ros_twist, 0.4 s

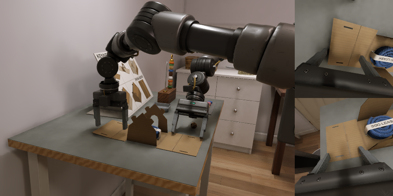R 413 19 17, -13 66 -74, 98 19 0, 90. L 655 147 28, -6 -1 -100, -98 -19 6, 100. Camera 112 774 346, 51 -82 -25, -84 -54 4

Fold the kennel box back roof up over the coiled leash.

right_twist: {linear: {x: 0.000, y: 0.000, z: 0.000}, angular: {x: 0.00, y: 0.00, z: 0.00}}
right_gripper: {position: 0.090}
left_twist: {linear: {x: -0.011, y: -0.003, z: -0.026}, angular: {x: 0.00, y: -0.01, z: 0.02}}
left_gripper: {position: 0.100}
